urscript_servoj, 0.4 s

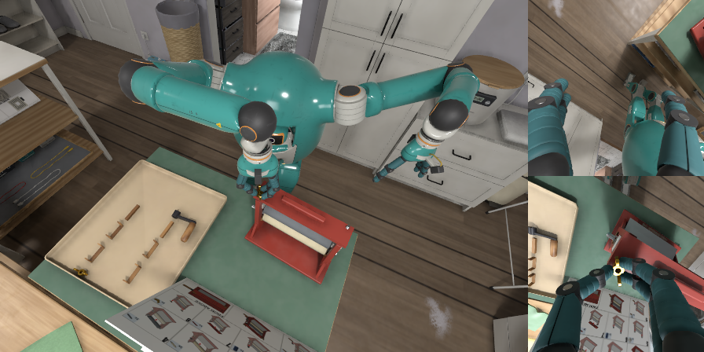R joints 137 42 -82 89 120 -91 -27, 441 22 240, -1 4 -100, -23 97 5, 6, tips 0 -12 145, 12 11 146, -12 12 146. L joints 114 137 -73 136 -62 98 -38, 240 420 182, 0 0 -100, 42 -91 0, 126, tips 0 75 145, 12 -74 147, -12 -74 147. Torso joints 425. Base. Camera 777 82 782, -58 -9 -81, -21 98 5
servoj([2.3913, 0.7373, -1.4262, 1.5462, 2.0995, -1.5911, -0.4715]) # right
rq_move(243) # right
set_thumb([0.000, -0.012, 0.145]) # right
set_index([0.012, 0.011, 0.146]) # right
set_middle([-0.012, 0.012, 0.146]) # right
servoj([1.9826, 2.3916, -1.2755, 2.3727, -1.0742, 1.7128, -0.6668]) # left
rq_move(0) # left
set_thumb([0.000, 0.075, 0.145]) # left
set_index([0.012, -0.074, 0.147]) # left
set_middle([-0.012, -0.074, 0.147]) # left
set_torso([0.425])
set_base([0.000, 0.000, 0.0000])

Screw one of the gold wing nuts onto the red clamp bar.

servoj([2.4158, 0.7472, -1.4597, 1.5670, 2.1087, -1.5606, -0.1586]) # right
rq_move(255) # right
set_thumb([0.000, 0.002, 0.138]) # right
set_index([0.012, 0.000, 0.141]) # right
set_middle([-0.012, 0.000, 0.141]) # right
servoj([1.9828, 2.3910, -1.2745, 2.3728, -1.0738, 1.7133, -0.6659]) # left
